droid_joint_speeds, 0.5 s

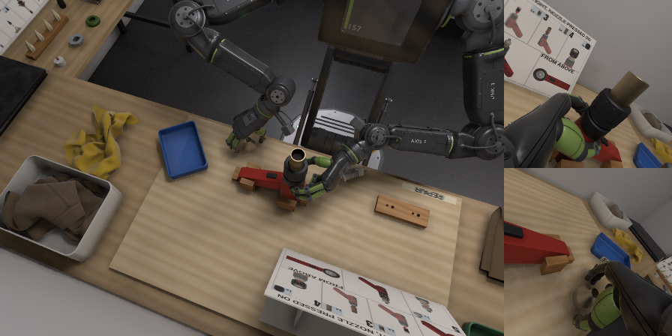R joints 80 49 -109 127 -139 99 -46, 394 -245 33, 0 0 -100, 64 -77 0, 65, tips 15 7 124, 24 87 125, 6 87 126, -10 41 63, -21 40 57. L joints 41 29 -69 112 -7 -44 136, 490 -69 129, 25 -90 -34, -96 -27 0, 53, tips 15 -16 124, 24 -83 125, 7 -85 125, -10 -42 56, -22 -42 51. Torso joints 407. Camera 857 -14 962, -38 -19 -91, -36 93 -4

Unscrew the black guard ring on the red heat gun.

[0.33, -0.04, 0.12, 0.07, 0.50, 0.25, 0.15, 0.22, 0.000, -0.011, 0.000, 0.000, 0.010, 0.000, 0.000, 0.011, 0.000, 0.000, -0.002, 0.005, 0.000, 0.000, 0.004, 0.00, 0.00, 0.00, 0.00, 0.00, 0.00, 0.00, 0.61, 0.000, 0.000, 0.000, 0.000, 0.000, 0.000, 0.000, 0.000, 0.000, 0.000, 0.000, 0.000, 0.000, 0.000, 0.000, -0.001]
